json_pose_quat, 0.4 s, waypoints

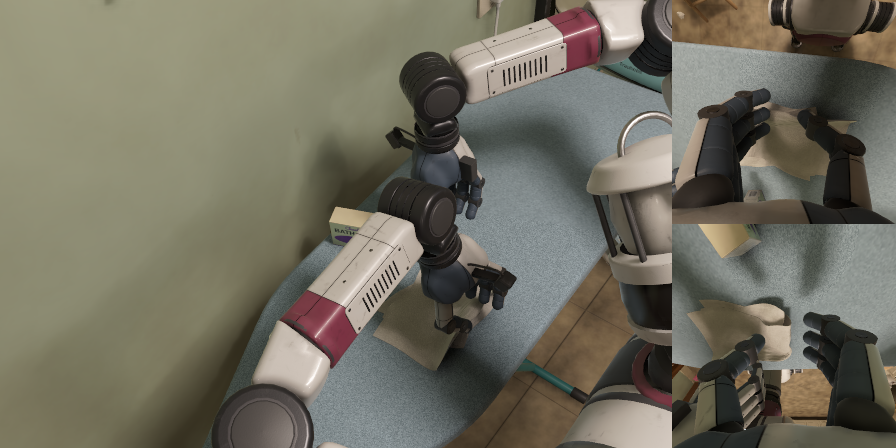R 592 -144 974, -11 3 -99, 0 -100 -3, 44, tips 0 -32 145, 23 30 147, 0 30 147, -23 31 147. L 480 -53 937, -24 -21 -95, -5 98 -20, 31, tips 0 25 145, 23 -24 147, 0 -24 146, -23 -24 147. Camera 191 434 1796, 49 -43 -76, -75 -65 -11
{"right": {"position": [0.592, -0.144, 0.974], "rotation": [0.015, -0.998, -0.002, 0.057], "gripper": 0.044, "thumb": [0.000, -0.032, 0.145], "index": [0.023, 0.030, 0.147], "middle": [0.000, 0.030, 0.147], "ring": [-0.023, 0.031, 0.147]}, "left": {"position": [0.480, -0.053, 0.937], "rotation": [0.123, 0.011, -0.987, 0.104], "gripper": 0.031, "thumb": [0.000, 0.025, 0.145], "index": [0.023, -0.024, 0.147], "middle": [0.000, -0.024, 0.146], "ring": [-0.023, -0.024, 0.147]}}

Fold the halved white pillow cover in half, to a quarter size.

{"right": {"position": [0.592, -0.144, 0.975], "gripper": 0.045, "index": [0.023, 0.031, 0.147], "ring": [-0.023, 0.030, 0.147]}, "left": {"position": [0.482, -0.051, 0.927], "rotation": [0.122, 0.011, -0.987, 0.103], "thumb": [0.000, 0.026, 0.144]}}
